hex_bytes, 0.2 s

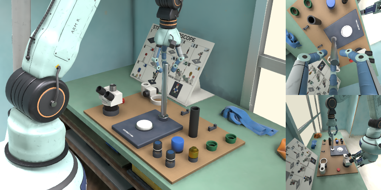R 89 452 1140, 0 100 0, -92 0 38, 38, tips 0 -27 147, 23 14 147, -24 14 147. Base. Camera 701, 0 44 90, 100 -1 0

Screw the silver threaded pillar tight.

7FE8008018028062C3BB2800800800800800800800800800800800800
